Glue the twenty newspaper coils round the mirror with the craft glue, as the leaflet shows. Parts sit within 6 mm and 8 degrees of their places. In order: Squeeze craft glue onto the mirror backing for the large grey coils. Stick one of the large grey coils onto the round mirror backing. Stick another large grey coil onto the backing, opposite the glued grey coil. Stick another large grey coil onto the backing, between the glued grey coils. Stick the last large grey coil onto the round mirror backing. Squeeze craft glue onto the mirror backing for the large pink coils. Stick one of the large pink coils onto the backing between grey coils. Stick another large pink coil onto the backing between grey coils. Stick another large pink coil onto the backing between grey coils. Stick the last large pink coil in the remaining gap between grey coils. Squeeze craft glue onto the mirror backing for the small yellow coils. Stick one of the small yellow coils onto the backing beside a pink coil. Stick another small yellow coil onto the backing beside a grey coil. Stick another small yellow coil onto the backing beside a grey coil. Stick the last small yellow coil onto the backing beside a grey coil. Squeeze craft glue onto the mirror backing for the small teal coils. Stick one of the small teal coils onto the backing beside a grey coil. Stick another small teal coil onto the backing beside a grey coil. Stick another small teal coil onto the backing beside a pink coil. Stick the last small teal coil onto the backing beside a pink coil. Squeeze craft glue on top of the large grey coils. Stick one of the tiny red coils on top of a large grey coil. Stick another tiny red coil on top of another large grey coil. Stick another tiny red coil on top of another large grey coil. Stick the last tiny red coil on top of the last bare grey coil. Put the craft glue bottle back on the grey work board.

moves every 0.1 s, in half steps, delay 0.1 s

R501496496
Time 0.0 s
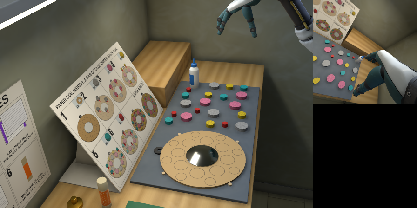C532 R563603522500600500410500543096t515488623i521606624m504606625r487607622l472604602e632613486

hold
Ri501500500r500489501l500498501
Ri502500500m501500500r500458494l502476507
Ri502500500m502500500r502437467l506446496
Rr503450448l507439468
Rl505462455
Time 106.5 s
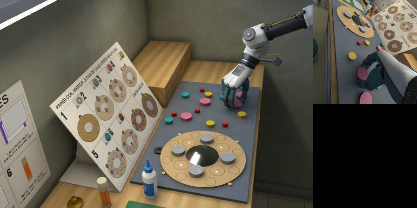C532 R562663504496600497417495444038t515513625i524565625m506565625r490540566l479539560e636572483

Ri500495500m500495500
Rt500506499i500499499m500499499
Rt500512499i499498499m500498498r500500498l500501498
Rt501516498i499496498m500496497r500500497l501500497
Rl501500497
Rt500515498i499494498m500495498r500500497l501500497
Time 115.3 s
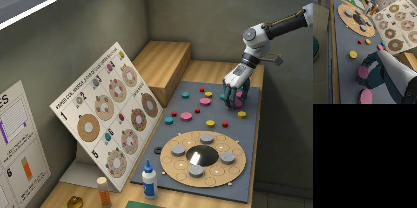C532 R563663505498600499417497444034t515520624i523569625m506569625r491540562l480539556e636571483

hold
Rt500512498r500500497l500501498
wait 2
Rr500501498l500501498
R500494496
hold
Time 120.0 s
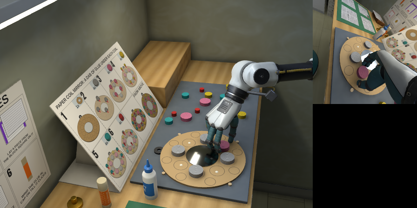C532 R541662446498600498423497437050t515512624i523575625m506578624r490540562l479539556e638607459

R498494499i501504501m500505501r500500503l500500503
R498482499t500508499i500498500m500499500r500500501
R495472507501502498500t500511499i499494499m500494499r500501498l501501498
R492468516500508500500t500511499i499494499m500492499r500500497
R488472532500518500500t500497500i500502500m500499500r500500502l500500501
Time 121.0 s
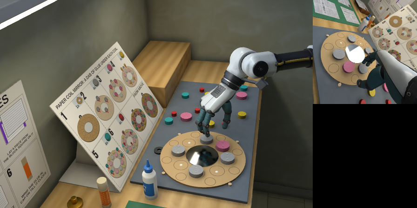C532 R536654460499600498407498464054t515512625i524581626m506581625r490540566l479539560e638599467

R488494555500542500500
R490494554501544498500
R493492551501542498500
R496492550501542498500
R500494549501542498500
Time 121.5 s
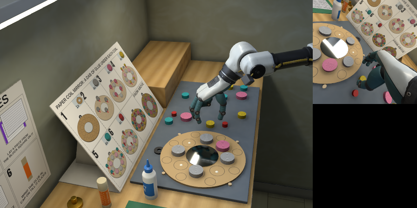C532 R533653473499600498400499499054t515512624i524581626m506581625r490540566l479539560e638597469

R504498551501544498500
R510498551501544498500
R515496551501542498500
R519498550501542498500
R524498550501542498500
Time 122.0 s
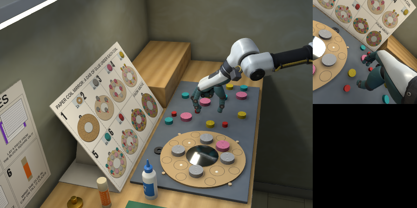C532 R536653485500600498405501531054t515512624i524581626m506581625r490540566l479539560e639596470

R528500549501542498500
R535500550501542498500
R537500548501542498500
R542500548501544498500
R546500548500544500500
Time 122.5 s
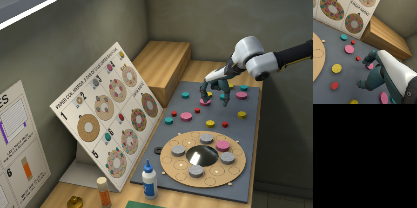C532 R544654499501600498424502565054t515512624i524581626m506581625r490540566l479539560e642588474

R550500549501544498500
R552502550501542498500
R554504549501542498500
R559506548499542497500
R559506546499544497500
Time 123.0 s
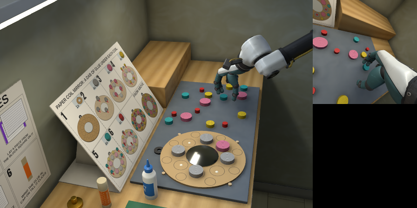C532 R557656511501600497452503588054t515512624i524581626m506581625r490540566l479539560e644573481

R558506544501540498500
R544506530501530498500e460416526
R525502514e466442517
hold
hold
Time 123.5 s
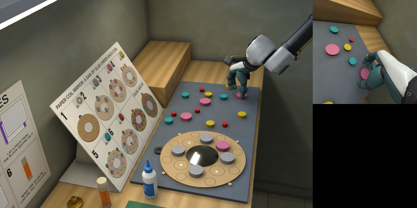C532 R566658518501600497471503596054t515512624i524581626m506581625r490540566l479539560e638559486

hold
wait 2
R501494498
R499484497e520518493
R501468498e528516487
R501456496499500502500e527500487
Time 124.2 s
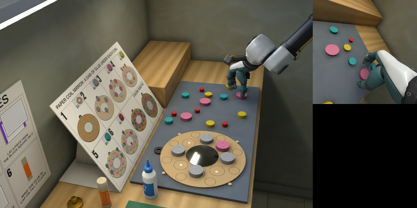C532 R566656518501600497471503596054t515512624i524581626m506581625r490540566l479539560e640561485

R505456498e519486490
R503470497500500500500e514492492
R503486497e508502495
Re503506497
hold
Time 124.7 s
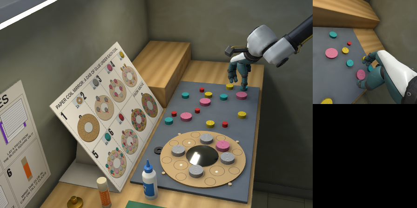C532 R566650517501600497471504596054t515512624i524581626m506581625r490540566l479539560e643559483

hold
hold
hold
R502498501500502500500
R507502509502504501500
R515512516502508501500
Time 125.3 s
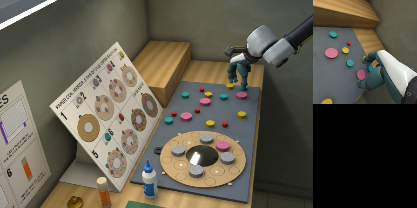C532 R566650518501600497472503596054t515512624i524581626m506581625r490540566l479539560e643561483

R521522517502512501500
R522528510500512500500
R516528504498510499500
R509518499
hold
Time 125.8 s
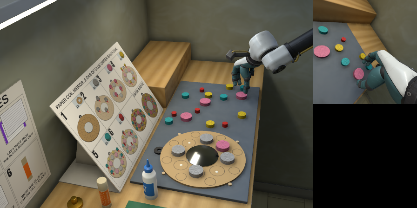C532 R570656521500600497479503598054t515512624i524581626m506581625r490540566l479539560e647572478

R501498498
hold
hold
R501502498
R499508497
R499514497
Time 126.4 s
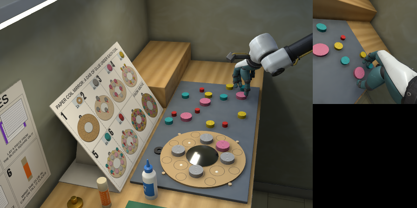C532 R571658521501600496480504598054t515512624i524581626m506581625r490540566l479539560e647576476

R497516497
R499516497
R499516497
R498512499
R498508499
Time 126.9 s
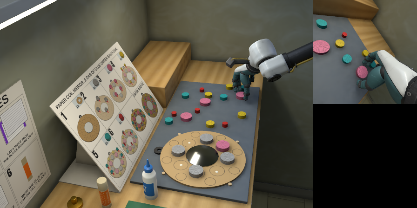C532 R571663521501600496480504598054t515512624i524581626m506581625r490540566l479539560e647583471

hold
hold
R501498498
Rt500505500i500495500m500495500
hold
Rt500505500i500495500m500495500
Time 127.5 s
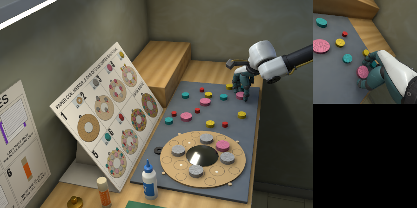C532 R571663521500600497480503598050t515514624i524579626m506580625r490540566l479539560e647584471

Rt500504500i500494500m500495500
Rt500504500m500495500
Rt500504500i500493500m500495500
Rt500504500i500493500m500495500
Rt500504500i500493500m500495500
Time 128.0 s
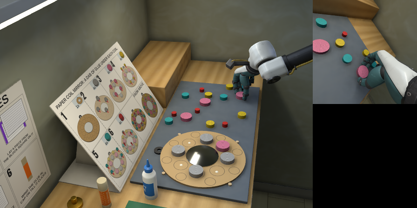C532 R571663521500600497480503598037t515520625i524573626m506572626r490540566l479539560e647584471

R499498497t500499500i499492500m500500499
Rt500501499i499496499m500498499
Rt500507499i499495499m500497499r500500499l500500499
Rt500513498i499494498m500494499r500500497l500500497
Rt501514497i499493498l501500497
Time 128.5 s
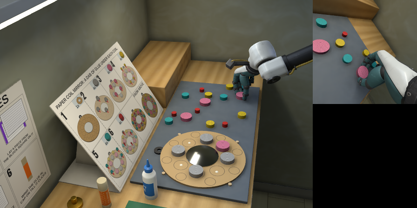C532 R571663521500600497480503598035t515521624i524570626m506570625r490540565l478539559e647584471

Rm500494498r500500497
Rr500500497l501501498
R499496497t501512498l500500498
R500484500r500500497l500500498
R499474497r500500497l500500498
